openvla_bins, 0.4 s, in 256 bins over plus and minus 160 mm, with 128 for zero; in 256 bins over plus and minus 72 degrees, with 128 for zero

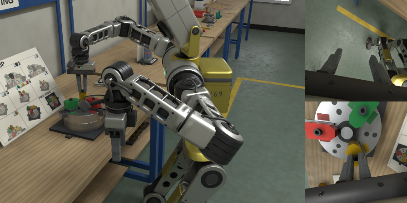R -299 -55 1459, -2 90 43, -100 -3 1, 12. L -89 126 909, -2 90 43, 10 -42 90, 62. Base. Camera 725, 2 -90 -43

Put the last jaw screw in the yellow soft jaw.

128 128 128 128 129 129 59 128 128 128 128 128 128 143 128 128 128
